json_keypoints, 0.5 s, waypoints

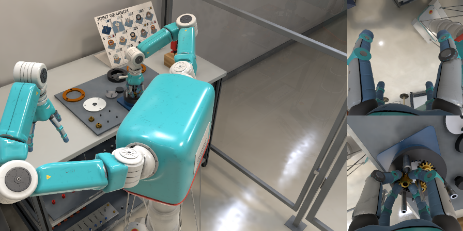R 304 -360 937, 1 -1 -100, -15 -99 1, 21, tips 0 -17 123, 17 0 122, 0 17 123, -17 0 123. L 322 269 1205, 0 0 -100, 0 -100 0, 126, tips 0 73 123, 73 0 123, 0 -73 123, -73 0 123. Base. Camera -266 888 1947, 21 -74 -64, -94 -33 6
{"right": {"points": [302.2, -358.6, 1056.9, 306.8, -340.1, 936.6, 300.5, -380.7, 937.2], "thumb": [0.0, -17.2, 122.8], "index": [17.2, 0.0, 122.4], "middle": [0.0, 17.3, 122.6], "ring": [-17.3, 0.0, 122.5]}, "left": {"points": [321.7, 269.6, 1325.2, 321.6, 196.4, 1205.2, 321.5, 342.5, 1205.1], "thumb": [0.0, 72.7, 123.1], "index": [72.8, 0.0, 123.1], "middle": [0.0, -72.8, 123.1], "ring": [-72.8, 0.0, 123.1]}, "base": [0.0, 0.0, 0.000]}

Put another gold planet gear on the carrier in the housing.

{"right": {"points": [301.9, -359.4, 1055.0, 306.6, -341.1, 934.7, 300.4, -381.4, 935.3], "thumb": [0.0, -18.3, 122.8], "index": [18.2, 0.0, 122.4], "middle": [0.0, 18.3, 122.6], "ring": [-18.4, 0.0, 122.6]}, "left": {"points": [321.5, 269.6, 1325.2, 321.5, 196.5, 1205.2, 321.4, 342.6, 1205.1]}}
